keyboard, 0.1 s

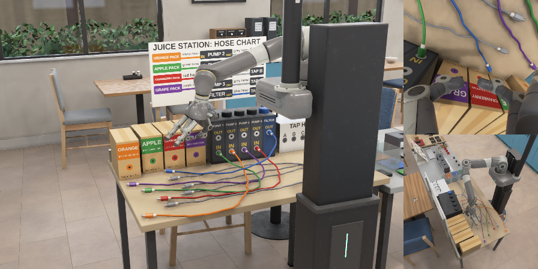R -45 561 1798, -19 98 10, -74 -8 -67, 24, tips 0 -25 157, 30 125 157, 0 23 160, -30 125 157. Base. Camera 1508, -1 29 96, 100 2 0

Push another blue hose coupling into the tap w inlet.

> a15 f12 s1 q1 x1
